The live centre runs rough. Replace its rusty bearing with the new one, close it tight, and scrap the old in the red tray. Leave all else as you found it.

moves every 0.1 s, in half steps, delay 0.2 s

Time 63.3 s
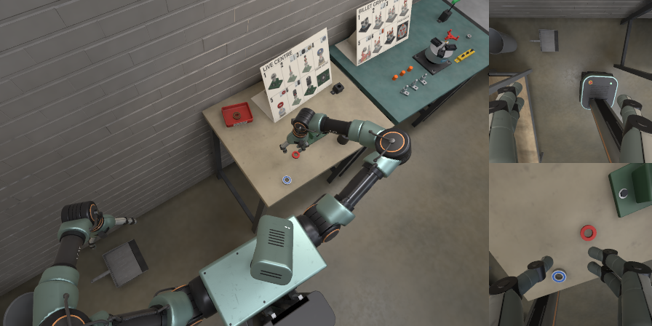C565 R568783393500600500598500520048t500467646i512532647m488532647e624691346 L398754300500600500588500548126t500575645i512426647m488426647e416664230

hold
hold
hold
hold
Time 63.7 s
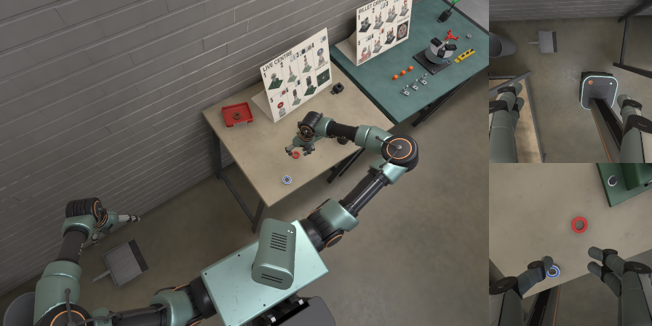C565 R569783392500600500598500519048t500467646i512532647m488532647e625691345 L398754301500600500588500547126t500575645i512426647m488426647e416664230

hold
hold
hold
R492510481t500497500i500503500m500503500
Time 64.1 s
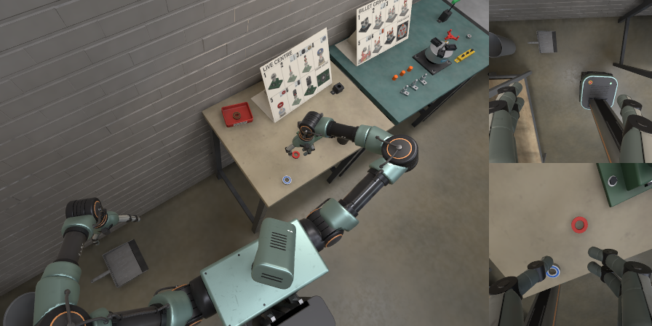C565 R570783392500600500598500519048t500467646i512532647m488532647e625691345 L399754301500600500588500547126t500575645i512426647m488426647e416664230

R485522458t500496500i500504500m500504500
R478536437m500504500
R473544424
R473544424
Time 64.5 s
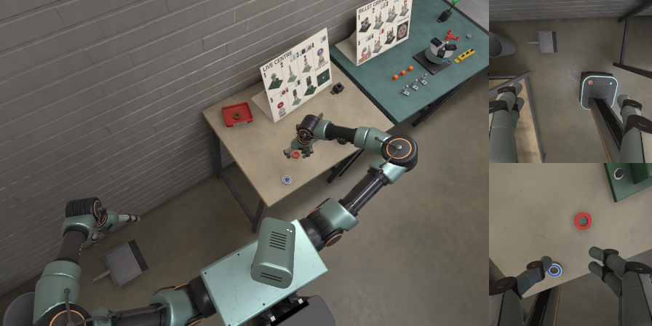C565 R567786386500600500598500519053t500464646i512535647m488534647e627695345 L399754301500600500588500547126t500575645i512426647m488426647e416664230

R476538434
R482526451
R488516468
R494508483
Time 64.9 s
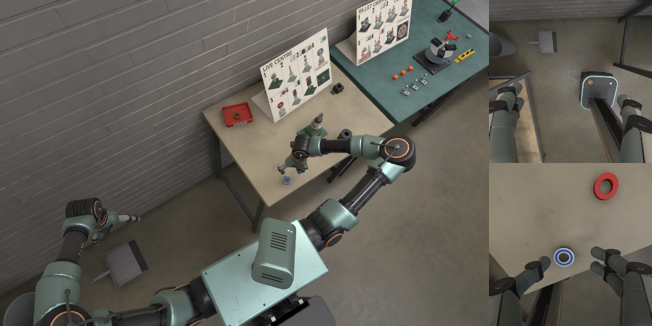C565 R562796371500600500598500519055t500463646i512536647m488536647e624694348 L399754301500600500588500547126t500575645i512426647m488426647e416664230

hold
hold
hold
hold
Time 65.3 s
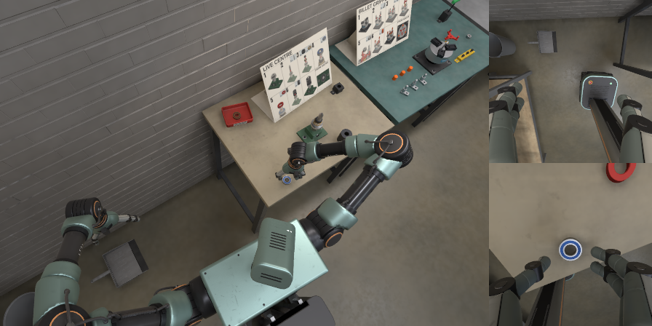C565 R560798369500600500598500519055t500463646i512536647m488536647e622692349 L399754301500600500588500547126t500575645i512426647m488426647e416664230

hold
R502498500
hold
hold
hold
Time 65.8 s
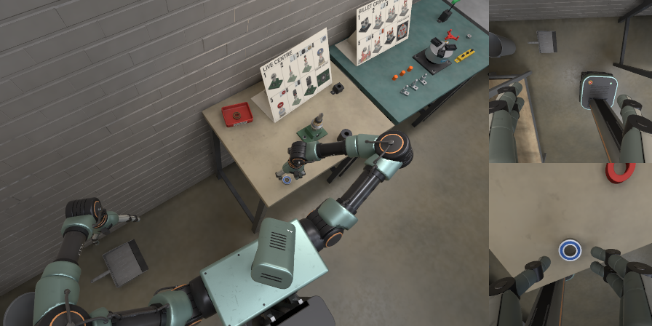C565 R561798369500600500598500519055t500463646i512536647m488536647e622693349 L399754301500600500588500547126t500575645i512426647m488426647e416664230

R500516498
R500532498
R498536498
R498532500
R500522498
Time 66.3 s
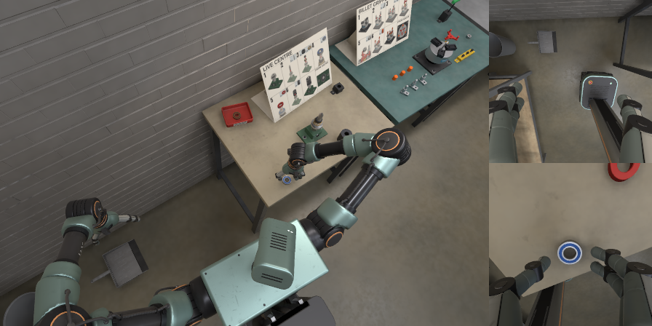C565 R561802369500600500598500519055t500463646i512536647m488536647e616691353 L399754301500600500588500547126t500575645i512426647m488426647e416664230

R502512498500500500500t500504500i500496500m500496500
R502506498t500512500i500488500m500488500
Rt500512500i500488500m500488500
R500500498t500508500i500492500m500493500
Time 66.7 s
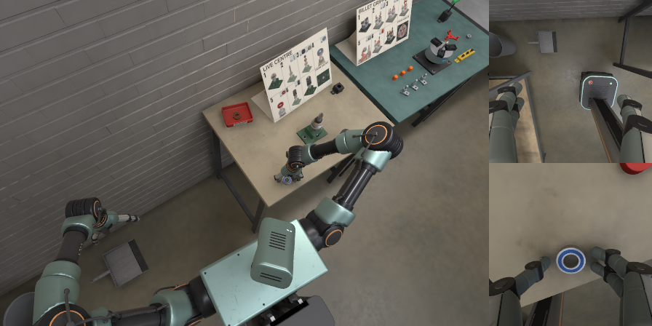C565 R560807369500600500598500519052t500465646i512534647m488534647e612690355 L399754301500600500588500547126t500575645i512426647m488426647e416664229

Rt500504499i500497499m500497499
Rt500507498i500497499m500495499
Rt500509497i500495498m500493498
R502498498
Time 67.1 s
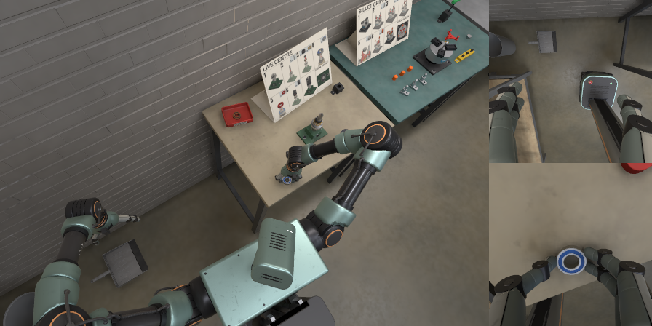C565 R560807369500600500598500519035t500474646i512526647m488526647e612690356 L399754301500600500588500547126t500575645i512426647m488426647e416664230

R502490498t500509498i500494499m500492499
R504476502
R510458513m500492498
R521442529
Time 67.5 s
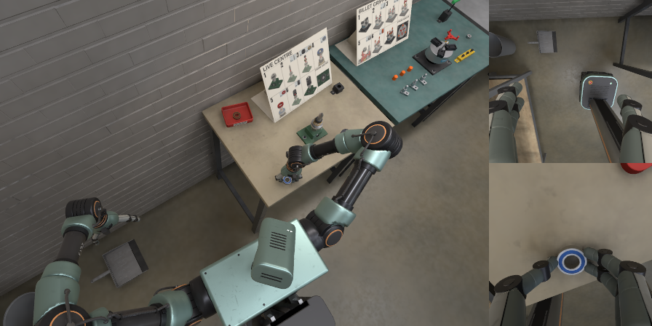C565 R560806369500600500598500519034t500475645i512525646m488526647e615690354 L399754301500600500588500547126t500575645i512426647m488426647e416664230

R532436548
R540440564
R545440572
R545440572
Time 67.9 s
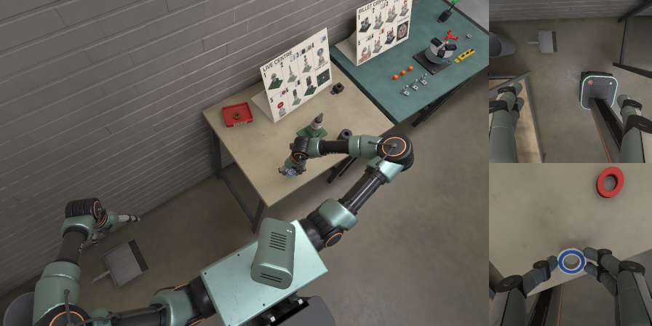C565 R565794378500600500598500519034t500475646i512525646m488526647e630701345 L399754301500600500588500547126t500575645i512426647m488426647e416664229

R544438570
R544436570
R542438568
R544438570
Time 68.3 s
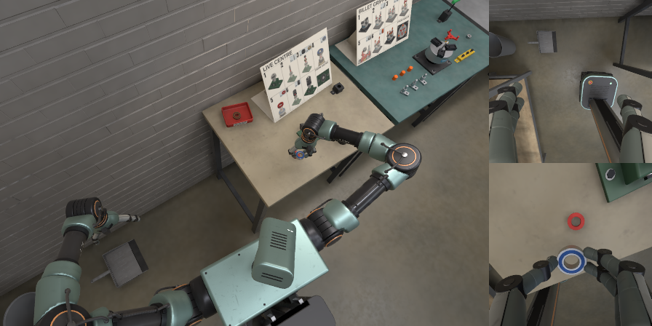C565 R575781394500600500598500519034t500475646i512525646m488526647e631698343 L399754301500600500588500547126t500575645i512426647m488426647e416664230

R545438574
R541440572
R543438572
R542442570
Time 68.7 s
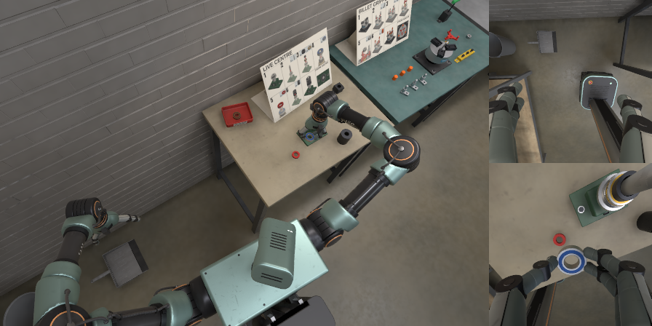C565 R584768410500600500598500519034t500475646i512525646m488526647e621686345 L399754301500600500588500547126t500575645i512426647m488426647e416664230

R542454568
R537472559
R528486546
R520492531
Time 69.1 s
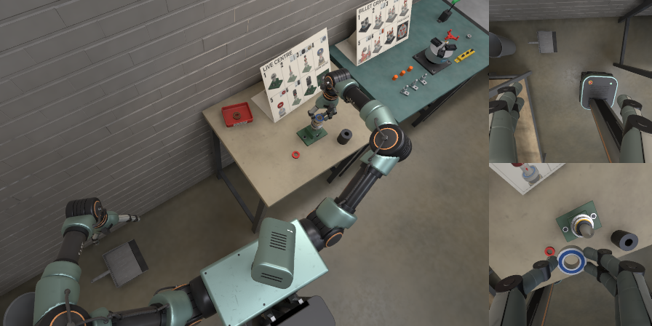C565 R593757426500600499598500519034t500475646i512525646m488526647e611682351 L399754301500600500588500547126t500575645i512426647m488426647e416664229

R510496513
hold
hold
hold
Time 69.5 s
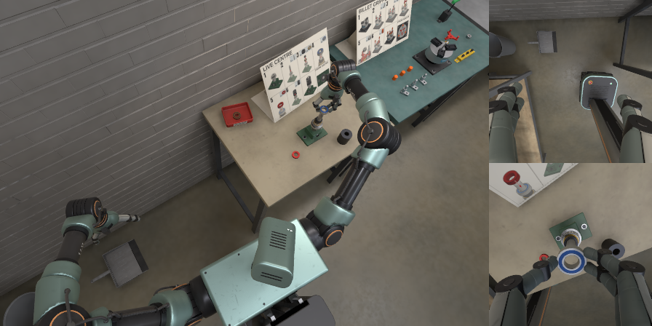C565 R596756432500600500598500519034t500475646i512525646m488526647e607683354 L399754301500600500588500547126t500575645i512426647m488426647e416664229

hold
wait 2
R499498496
hold
hold
